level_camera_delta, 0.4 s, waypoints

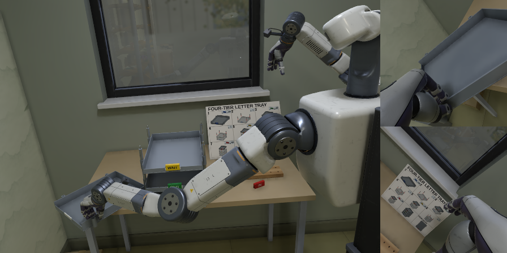R 362 258 1286, 0 100 0, -20 0 98, 96, tips 15 -12 123, 21 106 124, 4 106 125, -13 107 122, -28 104 102. L -432 731 967, -10 99 9, 74 14 -66, 0, tips 15 -37 125, 21 -50 126, 4 -52 124, -13 -51 122, -28 -53 109. Base. Camera 761, -3 36 93, 100 8 0

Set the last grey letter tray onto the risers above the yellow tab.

R500500499 L488500490500505500500t501485495i499506498m500500500r501502499l500501500 B500500500
